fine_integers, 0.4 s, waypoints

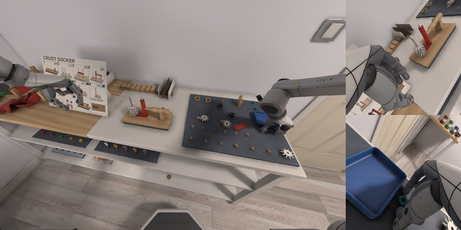R 522 -502 13, 0 0 -100, -1 -100 0, 17, tips 16 27 122, 18 74 123, 7 47 80, -11 43 72. L 511 406 204, 0 0 -100, -78 62 0, 30, tips 15 -28 135, 26 -74 136, 7 -74 135, -11 -44 71. Base. Head 0 46. Camera 135 0 529, 70 0 -72, 0 -100 0
52166,-50198,1336,31409,-201,-13,1691,1590,2744,12193,1767,7416,12296,669,4694,7979,-1087,4294,7174,51073,40582,20386,-13628,28305,-42,2987,1473,-2756,13468,2554,-7371,13585,665,-7354,13536,-1094,-4375,7104,0,0,0,24,7970

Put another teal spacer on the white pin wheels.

52153,-50165,1176,31382,-290,-72,1101,1690,3144,12194,1762,7009,12311,615,4694,7982,-1118,4333,7194,51051,40619,20346,-13518,28421,-61,2979,1492,-2757,13470,2552,-7372,13584,663,-7355,13533,-1093,-4381,7103,30,15,-5,35,7967
